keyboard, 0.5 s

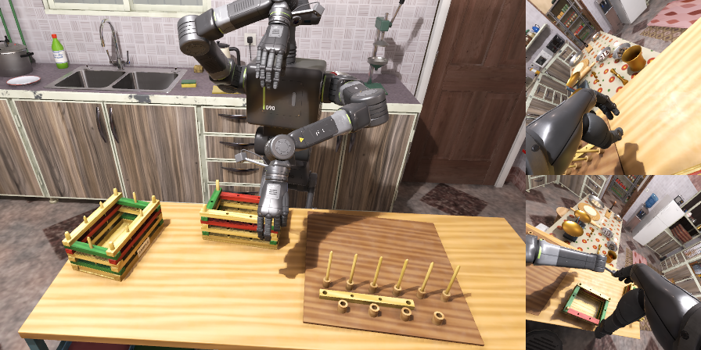R 48 304 985, 0 100 0, -26 0 -97, 96, tips 15 -12 123, 21 106 124, 4 106 125, -13 107 122, -28 104 102. L 22 634 715, 1 100 -1, 17 1 99, 23, tips 15 -28 124, 24 -67 125, 6 -66 125, -10 -40 65, -21 -39 59. Base. Camera 806, 1 54 84, 100 -2 0

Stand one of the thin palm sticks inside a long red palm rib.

R> d1 L> d133 f3 s24 q1 j1 z2 thumb 0 2 0 index 0 1 0 middle 0 -1 0 ring 0 0 1
